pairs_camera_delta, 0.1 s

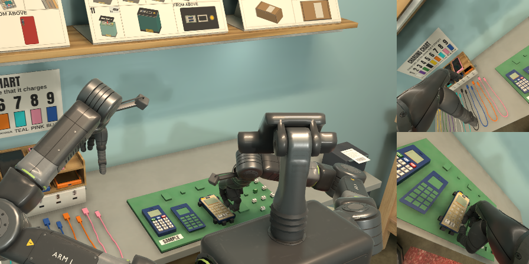R 99 235 1343, 10 92 38, -42 -30 85, 0, tips 17 36 106, 19 56 107, 6 44 68, -10 41 60, -22 40 54. L -251 62 1064, -6 89 46, 49 43 -76, 96, tips 15 12 123, 21 -106 124, 4 -106 125, -13 -107 122, -28 -104 102. Base. Camera 864, 6 -89 -46

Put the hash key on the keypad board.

R: position x=-3 y=+11 z=-2 rotation rx=-0.6 ry=-0.2 rz=-0.8 thumb thumb_x=+0 thumb_y=+1 thumb_z=-1 index index_x=+0 index_y=-1 index_z=-1 middle middle_x=+0 middle_y=+0 middle_z=+0 ring ring_x=+0 ring_y=+0 ring_z=+0 little little_x=+0 little_y=+0 little_z=+1 | L: position x=+0 y=+0 z=+0 | base forward=+0 left=+0 turn_left=+0.0
